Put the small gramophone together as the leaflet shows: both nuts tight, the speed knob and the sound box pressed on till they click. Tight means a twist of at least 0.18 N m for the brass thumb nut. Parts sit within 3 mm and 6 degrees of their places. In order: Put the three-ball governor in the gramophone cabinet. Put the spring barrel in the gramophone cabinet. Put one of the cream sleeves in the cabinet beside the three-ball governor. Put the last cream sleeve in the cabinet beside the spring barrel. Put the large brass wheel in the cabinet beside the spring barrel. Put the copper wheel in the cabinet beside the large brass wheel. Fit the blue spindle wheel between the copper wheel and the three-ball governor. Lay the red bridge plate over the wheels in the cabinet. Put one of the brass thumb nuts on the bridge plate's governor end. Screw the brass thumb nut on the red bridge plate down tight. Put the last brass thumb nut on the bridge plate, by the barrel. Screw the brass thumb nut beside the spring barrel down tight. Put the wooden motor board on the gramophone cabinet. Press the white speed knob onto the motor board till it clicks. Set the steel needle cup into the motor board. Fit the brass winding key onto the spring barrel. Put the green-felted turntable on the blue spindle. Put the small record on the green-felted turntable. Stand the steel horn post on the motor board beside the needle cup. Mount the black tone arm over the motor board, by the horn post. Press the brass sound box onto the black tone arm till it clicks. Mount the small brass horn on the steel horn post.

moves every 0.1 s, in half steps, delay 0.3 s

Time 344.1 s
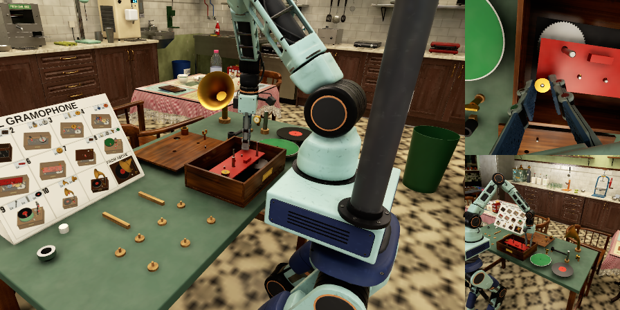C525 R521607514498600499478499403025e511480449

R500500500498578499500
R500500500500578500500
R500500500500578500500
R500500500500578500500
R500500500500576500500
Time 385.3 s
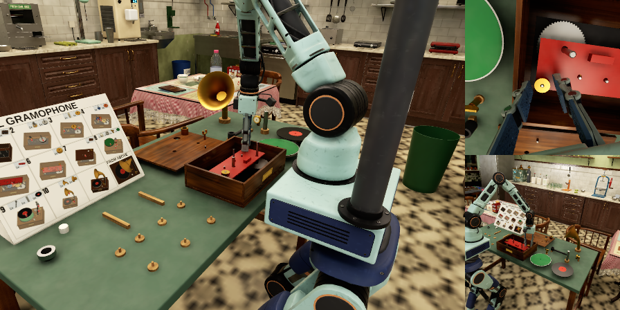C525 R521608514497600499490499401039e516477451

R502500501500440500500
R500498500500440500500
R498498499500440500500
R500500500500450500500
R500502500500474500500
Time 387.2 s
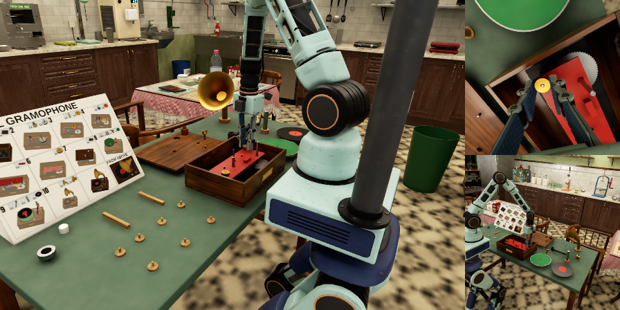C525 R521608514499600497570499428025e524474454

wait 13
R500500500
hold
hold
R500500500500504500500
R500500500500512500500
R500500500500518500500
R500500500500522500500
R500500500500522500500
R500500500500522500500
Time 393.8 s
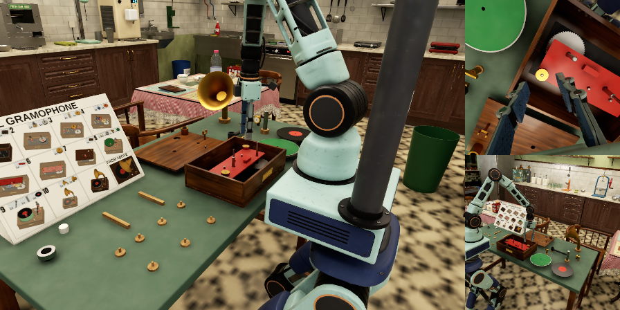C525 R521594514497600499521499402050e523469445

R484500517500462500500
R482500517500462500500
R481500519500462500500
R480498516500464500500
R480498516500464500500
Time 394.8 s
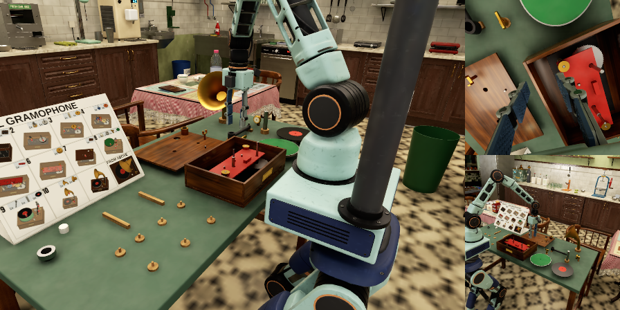C525 R511589522499600497578499438050e524472450

R483498516500462500500
R483498516501464503500
R483498516501464503500
R483500516500464500500
R480500516500462500500
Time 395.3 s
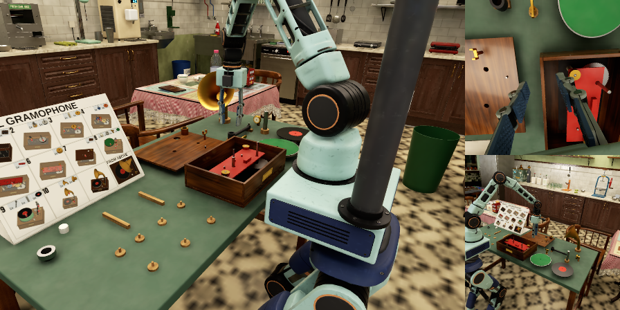C525 R505589527501600497595499470050e524474454

R480500516500462500500
R481498515500464500500
R481498515502464501500
R482498517502462501500
R483496518500462500500
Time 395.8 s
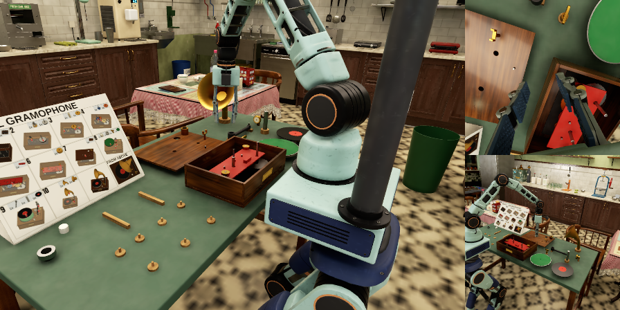C525 R500589531501600497600499506050e524477458

R483496516500464500500
R481498515500464500500
R481498515502462501500
R481500515502462501500
R481500515500464500500
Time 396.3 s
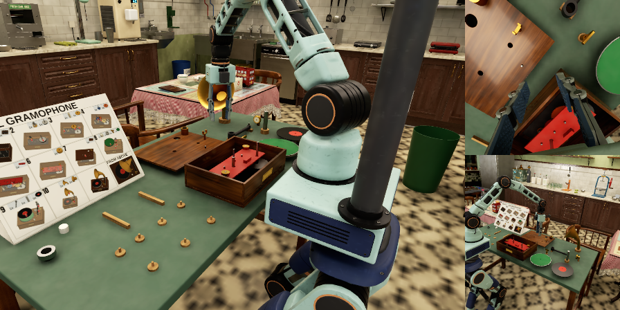C525 R495588535502600498592499540050e524480462

R480500516500464500500
R482500517500464500500
R481498515499462502500
R481498515502462501500
R483500516502462501500
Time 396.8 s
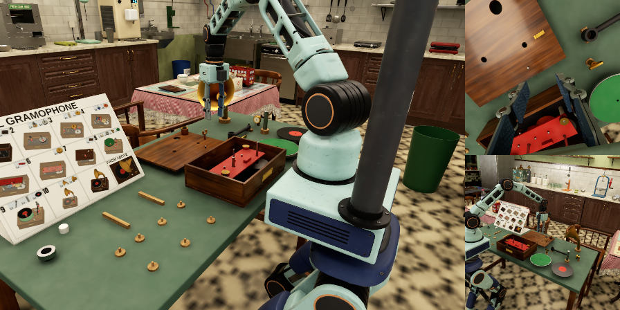C525 R490588539502600499571499570050e524484466

R481500515500464500500
R483500516500464500500
R483500516500462500500
R482498517500464500500
R480500516500464500500
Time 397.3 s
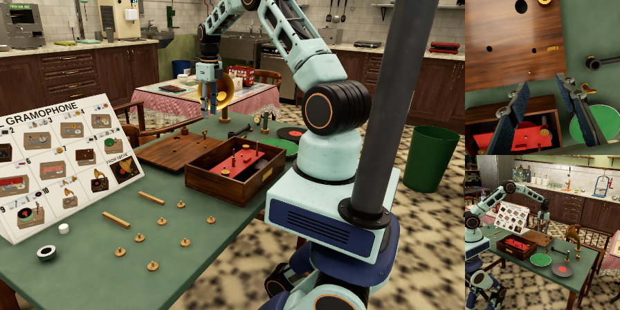C525 R485587543502600500542499591050e523488471

R481500515502464501500
R487500511502472501500
R492500507499484502500
R496502503499494502500
hold
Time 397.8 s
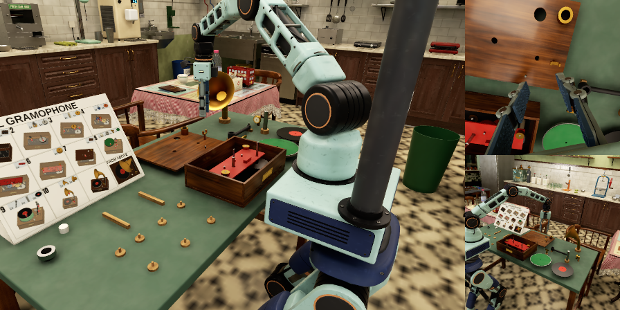C525 R480587548502600501508499600050e522494475

hold
hold
hold
R498500499
B500499500
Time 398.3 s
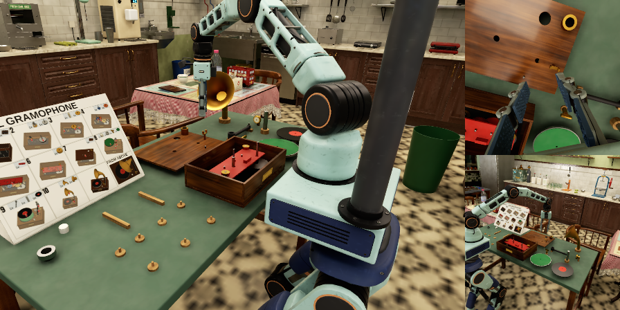C525 R479587548501600501500499600050e522495476

R497500496 B500497500
R497500494 B500496500
R495500493 B500496500
R496500491 B500495500
R495500488 B501494500
R493500487 B501493500
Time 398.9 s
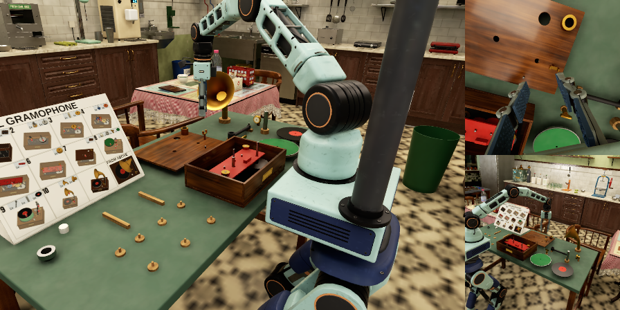C525 R479587549501600501500499600050e523495476

R491500486 B500493500
R492500485 B500492500
R492500485 B501491500
R491500484 B501490500
R490502481 B501489500
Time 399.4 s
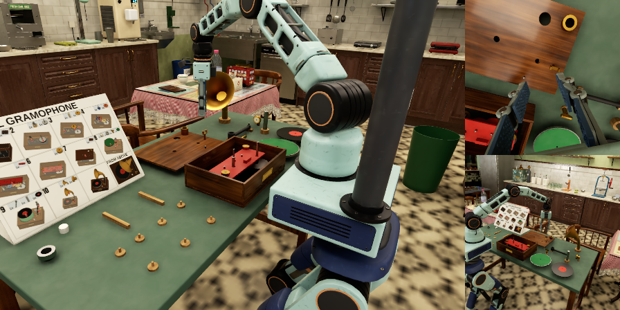C525 R478587548501600501500499600050e524493478

R489500478 B500488501
R489500478 B500488501
R488498480 B501487500
R487500477 B501487500
R485500476 B501486500
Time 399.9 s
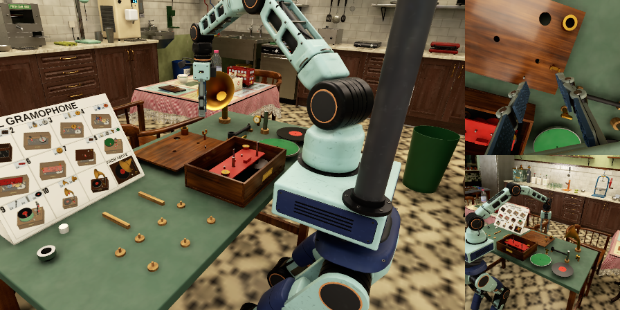C525 R478587548501600501500499600050e526490480

R487500473 B501485500
R486500475 B501485500
R486502475 B501485500
R486498472 B501484500
R486498472 B501484500
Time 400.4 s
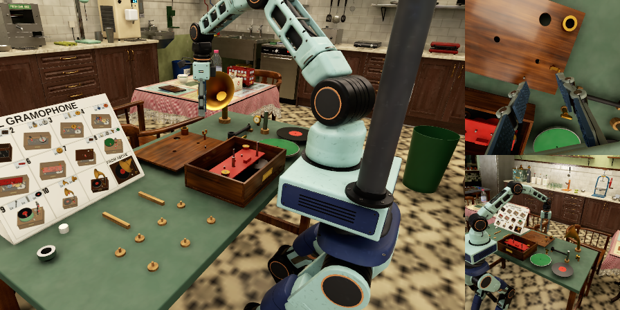C525 R478587548501600501500499600050e528487483

R486500472 B500484500
R484502471 B500484501
R484500471 B501483501
R484500471 B501483500
R484500471 B501483500
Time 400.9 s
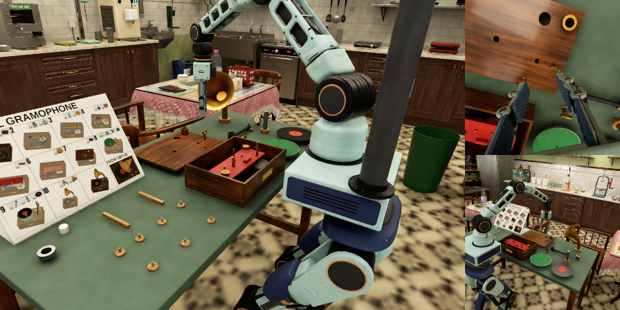C525 R478587548501600501500499600050e531485487

R485498469 B501483500
R484500471 B501483500
R486500472 B501483500
R485500469 B501483500
R486500472 B501483500
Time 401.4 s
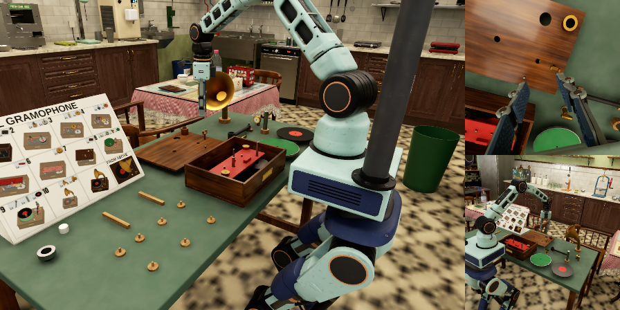C525 R478587548501600501500499600050e534482491

R485500474 B501484501
R486500472 B501484501
R484500471 B501484500
R485500474 B501484500
R486500475 B501485500
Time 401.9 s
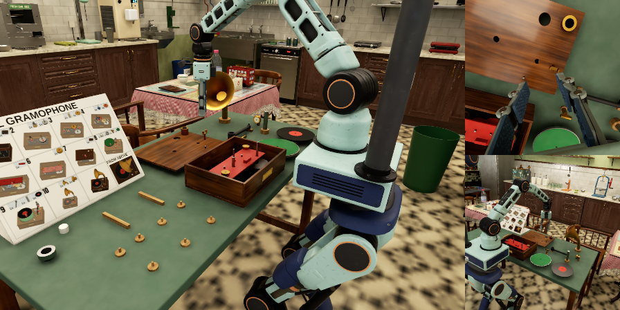C525 R478587548501600501500499600050e537480495

R486500475 B501486500
R486500475 B501486500
R487500477 B500487500
R489500478 B500487500
R489500478 B501488500
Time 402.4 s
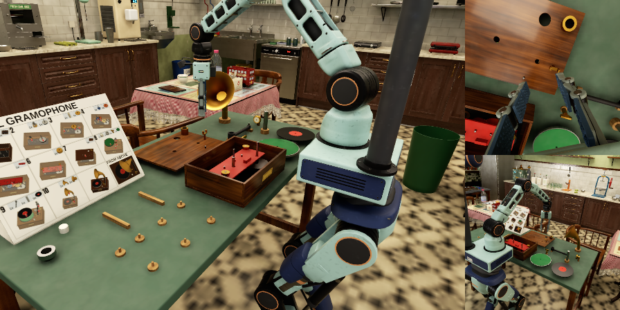C525 R478587548501600501500499600050e539479499

R490500481 B501489500
R490500481 B501490500
R490498481 B500490501
R491500484 B500490501
R494500486 B501491500
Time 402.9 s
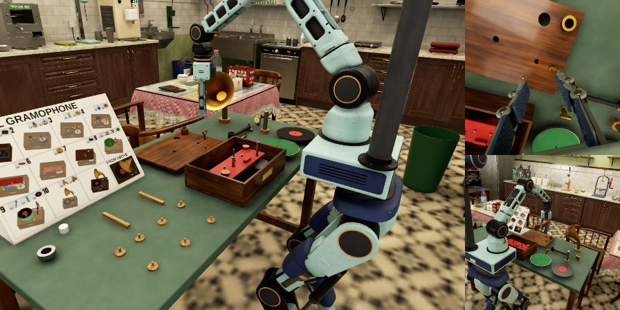C525 R478587549501600501500499600050e541478503

R493500487 B501492500
R492500489 B500494500
R494500490 B500495500
R496500491 B500495500
R497500494 B500495500
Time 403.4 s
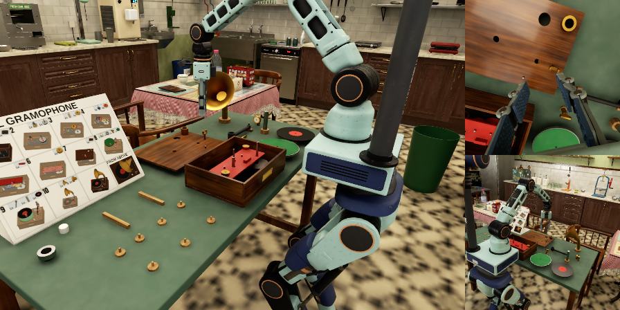C525 R478587549501600501500499600050e543478505

R498500495
R497500496 B501498500
R497500496
hold
hold
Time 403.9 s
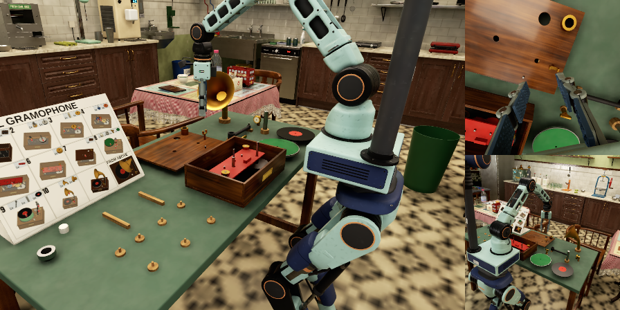C525 R478587549501600501500499600050e544477506

R500500500
hold
hold
R490508510500500500503
R476516524500500500503
R465524536500500500496
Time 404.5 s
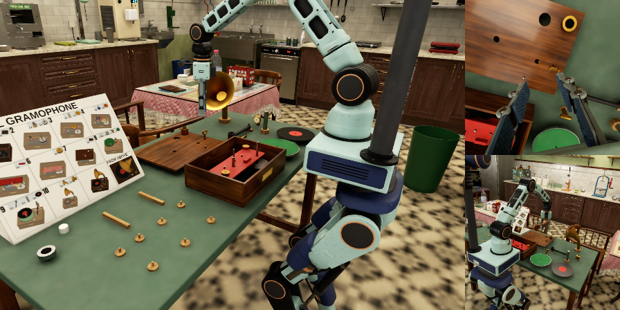C525 R478587549501600501500499600050e544478506

R462526541
R459528546
R457530547
R455530546
R457530543502500501500
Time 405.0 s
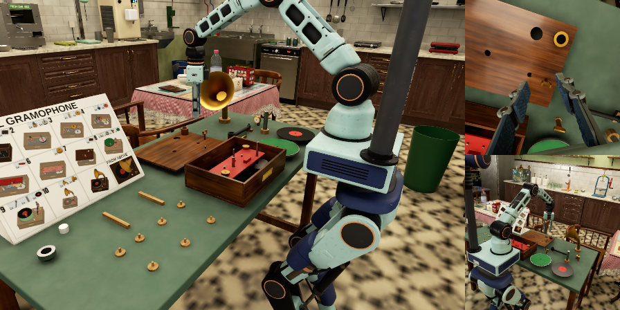C525 R470592557502600500500500600048e538486512

R463540535
R472552526
R483562516
R492564507
R497550501
